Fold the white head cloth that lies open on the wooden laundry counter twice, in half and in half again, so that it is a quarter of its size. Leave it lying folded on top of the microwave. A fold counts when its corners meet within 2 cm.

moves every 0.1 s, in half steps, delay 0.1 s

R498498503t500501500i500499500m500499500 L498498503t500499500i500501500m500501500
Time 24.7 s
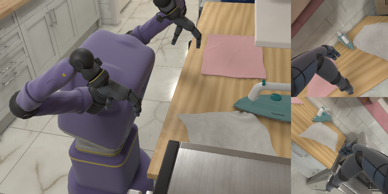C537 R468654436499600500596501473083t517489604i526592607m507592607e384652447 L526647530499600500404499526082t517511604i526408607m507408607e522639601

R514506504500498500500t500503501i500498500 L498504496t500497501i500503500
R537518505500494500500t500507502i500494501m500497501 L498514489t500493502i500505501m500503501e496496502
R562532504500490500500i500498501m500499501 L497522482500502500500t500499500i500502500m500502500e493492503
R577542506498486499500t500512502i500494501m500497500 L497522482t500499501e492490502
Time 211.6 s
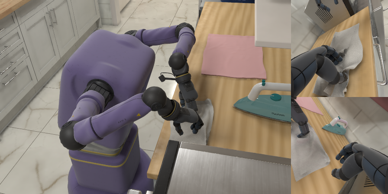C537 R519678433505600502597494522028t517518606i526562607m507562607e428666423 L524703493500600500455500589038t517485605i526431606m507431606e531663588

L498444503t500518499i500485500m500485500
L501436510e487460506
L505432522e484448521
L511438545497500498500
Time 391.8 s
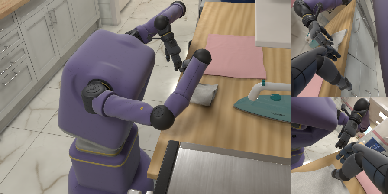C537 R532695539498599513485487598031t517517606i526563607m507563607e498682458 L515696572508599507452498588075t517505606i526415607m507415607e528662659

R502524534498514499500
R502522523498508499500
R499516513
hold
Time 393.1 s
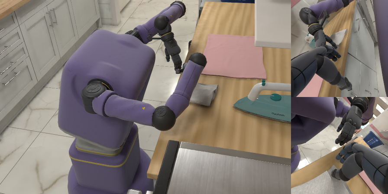C537 R532704546499599512494488599031t517517606i526563607m507563607e499685460 L515696572508599507452498588075t517505606i526415607m507415607e528662660

hold
R497498501
R497500501
R497502501
hold
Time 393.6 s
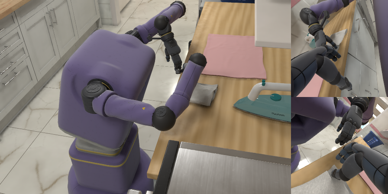C537 R532704546499599512494488599031t517517606i526563607m507563607e499685460 L515696572508599507452498588075t517505606i526415607m507415607e528662660

R497502498
R492502495500494500500
R485502490500488500500
R477502483500480500500
R471502479500474500500
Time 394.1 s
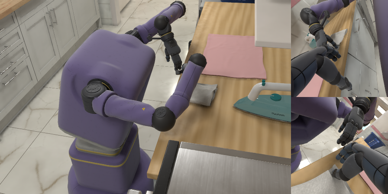C537 R530704545499599512488488599029t516519605i526563607m507563607e499687459 L515696572508599507452498588075t517505606i526415607m507415607e528662660

R468504475500472500500
R468504475500470500500
R467504474500470500500t502497501
R467504474500470500500
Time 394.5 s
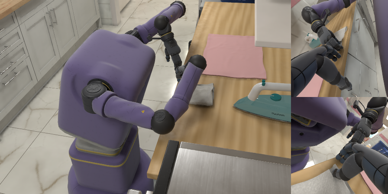C537 R525704540497599511470488595028t516519605i526563607m507563607e498688458 L515696572508599507452498588075t517505606i526415607m507415607e528662660

R469504473499470502500t502496501
R469502473501472503500t503496501
R469504473502472501500t503495501
R469504473500472500500
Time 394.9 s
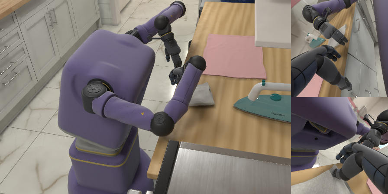C537 R518704534494599511449488585029t516519606i526563607m507563607e497691457 L515696572508599507452498588075t517505606i526415607m507415607e528662660

R471504475499474502500
R475502479499478502500t503496500
R482502484500484500500
R488502490502488501500t503497500
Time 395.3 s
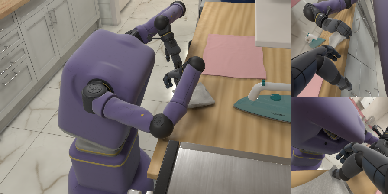C537 R513704530493599509435489575031t517516606i526563607m507563607e497692456 L515696572508599507452498588075t517505606i526415607m507415607e528662660

R492502495
Rt502499500
hold
R497502498
hold
Rt501500501
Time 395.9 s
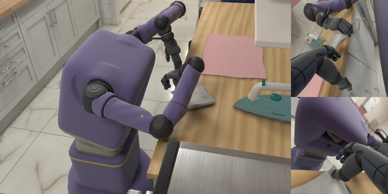C537 R512704529492599509432488572032t518516605i526563607m507563607e497692456 L515696572508599507452498588075t517505606i526415607m507415607e528662660

R497502498t500503501i500498500m500498500
R494502487500496500500t500504499i500497499
R492502476500490500500t500505500i500496500m500496500
R489502465500490500500t500505499i500497499m500498499
R489504455501490503500t500503500i500497500m500497500
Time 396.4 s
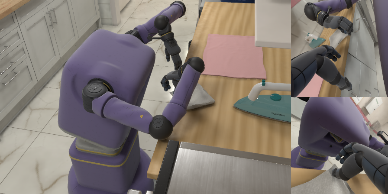C537 R511704525492599508428489568024t517521605i526560606m507560606e495692454 L516696573508599506452498588075t517505606i526415607m507415607e527662660

R487504446501490503500m500499500 L497496493
R497500493500500500500t500505499i500495499m500497500
Rt501511498i500492498m500496499 L498498496
Ri500492498m500496499
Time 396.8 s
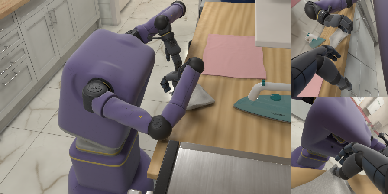C537 R510704525493599508427490568017t517524605i526557606m507557606e495693454 L516696573508599506452498588075t517505606i526415607m507415607e528662659

Rt500508498i500493498m500497499
Rt500505499i500494499m500498500 L498496496
R498498496500500500500t500504499i500494499m500498500
R497498498i500495499
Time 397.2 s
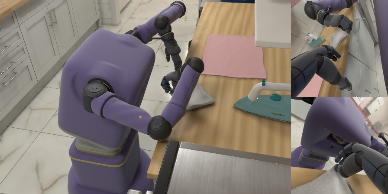C537 R510704524493599508428490568000t518534603i526550605m507550605e495692454 L515696572508599506452498588075t517505606i526415607m507415607e528662659

Rt500503499i500495498m500499500
Rt500503500i500496499m500499501
Ri500496499m500500501
Rt500499500i500502500m500505501
hold
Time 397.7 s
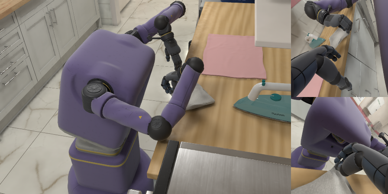C537 R510703524493599507428490568000t518537603i526548605m507548605e495692454 L515696572508599506452498588075t517505606i526415607m507415607e528662660

hold
R498498499t499487503i500508502m500508502
hold
hold
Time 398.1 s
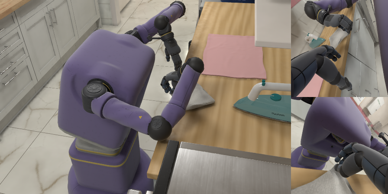C537 R510703524493599507428490568008t517531604i526554606m507554606e495692454 L515696572508599507452498588075t517505606i526415607m507415607e528662660

hold
hold
Re498492496
Re493470488
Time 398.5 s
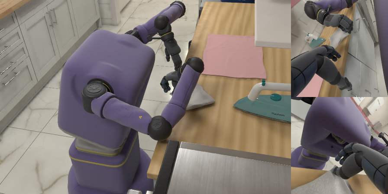C537 R510703524493599508428490568019t517524606i526558607m507558607e495692454 L516696572508599507452498588075t517505606i526415607m507415607e528662660

Re489452484
Re488448485
R497498501e488448490
Re489448495
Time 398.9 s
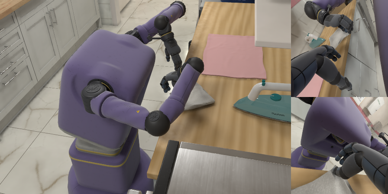C537 R510704524493599507428490568019t517523606i526558607m507558607e492680451 L516696572508599507452498588075t517505606i526415607m507415607e528662660

Re488448497
R497498501e488450500
Re488446504
Re488450507 L497498501
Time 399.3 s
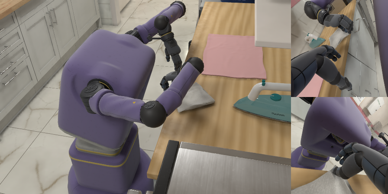C537 R510704524493599508428490568019t517523606i526558607m507558607e489668450 L515696572508599507452498588075t517505606i526415607m507415607e528662660

R499498502e490458508
Re497478508
hold
hold
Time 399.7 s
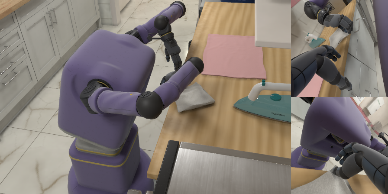C537 R510704524493599508428490568019t517523606i526558607m507558607e488662451 L515696572508599507452498588075t517505606i526415607m507415607e528662660

hold
R497498512491506492500t500495500i500504500m500504500e505496508
R498500522482512484500e508490517
R498502522476512478500t500496500
R498506515475508477500
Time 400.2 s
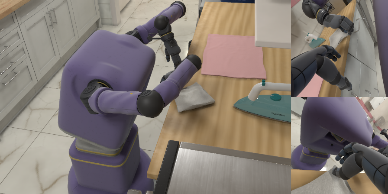C537 R511704527501600499431501572026t517520606i526561607m507561607e488659454 L515696572508599507452498588075t517505606i526415607m507415607e527662660

R500510507473506476500
R500508504473506476500
R496506502473504476500
R493506503475502477500e494460532
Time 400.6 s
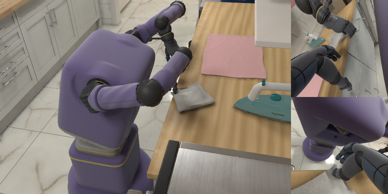C537 R511706528518596478437529572027t517519606i526562607m507562607e488650460 L515696572508599507452498588075t517505606i526415607m507415607e527662660

R496506502475500477500
R497506501476500478500t500505500i500495500m500495500
R499500497t500505499i500497499m500498499
R502494494498500499500t500504500i500496500m500496500
